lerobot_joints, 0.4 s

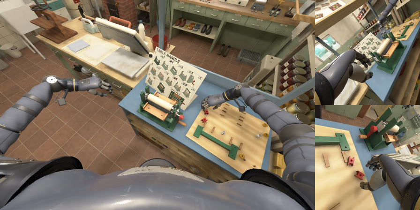R joints 43 46 -58 59 103 -69 -103, 523 -329 71, 9 -3 -100, -11 99 -4, 54, tips 15 12 125, 21 81 126, 4 81 125, -12 82 122, -27 84 109. L joints 9 62 -15 95 121 -58 -73, 481 301 250, 18 -40 -90, -37 82 -43, 20, tips 15 -30 125, 24 -64 126, 7 -64 126, -10 -40 66, -22 -39 59. Torso joints 911. Base. Camera 119 4 747, 52 3 -85, 6 -100 0
{"right_j1.pos": 43.0, "right_j2.pos": 45.9, "right_j3.pos": -58.0, "right_j4.pos": 59.1, "right_j5.pos": 102.9, "right_j6.pos": -69.1, "right_j7.pos": -102.8, "right_grip.pos": 57, "right_thumb_x.pos": 15.2, "right_thumb_y.pos": 12.0, "right_thumb_z.pos": 124.5, "right_index_x.pos": 21.1, "right_index_y.pos": 81.4, "right_index_z.pos": 125.7, "right_middle_x.pos": 4.4, "right_middle_y.pos": 81.4, "right_middle_z.pos": 125.1, "right_ring_x.pos": -12.3, "right_ring_y.pos": 82.0, "right_ring_z.pos": 121.8, "right_little_x.pos": -27.3, "right_little_y.pos": 83.7, "right_little_z.pos": 109.5, "left_j1.pos": 9.3, "left_j2.pos": 62.2, "left_j3.pos": -14.8, "left_j4.pos": 95.2, "left_j5.pos": 120.6, "left_j6.pos": -58.2, "left_j7.pos": -73.2, "left_grip.pos": 20, "left_thumb_x.pos": 14.6, "left_thumb_y.pos": -29.6, "left_thumb_z.pos": 124.6, "left_index_x.pos": 23.9, "left_index_y.pos": -64.1, "left_index_z.pos": 125.6, "left_middle_x.pos": 6.7, "left_middle_y.pos": -64.3, "left_middle_z.pos": 125.8, "left_ring_x.pos": -9.8, "left_ring_y.pos": -40.5, "left_ring_z.pos": 66.0, "left_little_x.pos": -21.5, "left_little_y.pos": -39.2, "left_little_z.pos": 59.4, "t1.pos": 910.8, "forward.pos": 0.0, "left.pos": 0.0, "turn_left.pos": 0.0}

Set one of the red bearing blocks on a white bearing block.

{"right_j1.pos": 42.9, "right_j2.pos": 44.6, "right_j3.pos": -57.9, "right_j4.pos": 57.2, "right_j5.pos": 102.7, "right_j6.pos": -68.9, "right_j7.pos": -103.8, "right_grip.pos": 51, "right_thumb_x.pos": 15.2, "right_thumb_y.pos": 17.0, "right_thumb_z.pos": 124.5, "right_index_x.pos": 21.1, "right_index_y.pos": 76.4, "right_index_z.pos": 125.8, "right_middle_x.pos": 4.4, "right_middle_y.pos": 76.4, "right_middle_z.pos": 125.1, "right_ring_x.pos": -12.3, "right_ring_y.pos": 77.0, "right_ring_z.pos": 121.8, "right_little_x.pos": -27.3, "right_little_y.pos": 79.7, "right_little_z.pos": 109.5, "left_j1.pos": 9.4, "left_j2.pos": 62.2, "left_j3.pos": -14.9, "left_j4.pos": 95.1, "left_j5.pos": 120.6, "left_j6.pos": -58.3, "left_j7.pos": -73.2, "left_grip.pos": 21, "left_thumb_x.pos": 14.6, "left_thumb_y.pos": -29.1, "left_thumb_z.pos": 124.5, "left_index_x.pos": 23.9, "left_index_y.pos": -64.5, "left_index_z.pos": 125.6, "left_middle_x.pos": 6.7, "left_middle_y.pos": -64.7, "left_middle_z.pos": 125.7, "left_ring_x.pos": -9.8, "left_ring_y.pos": -40.2, "left_ring_z.pos": 65.3, "left_little_x.pos": -21.1, "left_little_y.pos": -39.0, "left_little_z.pos": 59.4, "t1.pos": 910.8, "forward.pos": 0.0, "left.pos": 0.0, "turn_left.pos": 0.0}
